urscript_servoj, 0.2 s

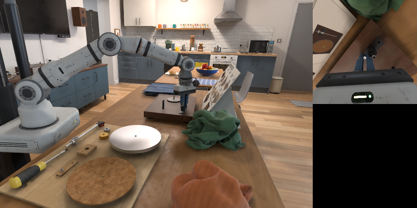R joints -13 55 55 0 70 69, 753 158 61, 0 0 -100, -83 -56 0, 9. Torso joints 405. Base. Camera 649 -790 401, -4 94 -33, 100 5 2
servoj([-0.2244, 0.9580, 0.9571, -0.0011, 1.2241, 1.1982])
rq_move(235)
set_torso([0.405])
set_base([0.000, 0.000, 0.0000])

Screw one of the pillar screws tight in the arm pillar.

servoj([-0.2244, 0.9586, 0.9542, -0.0012, 1.2267, 1.2331])
rq_move(242)
set_base([0.000, 0.000, -0.0001])
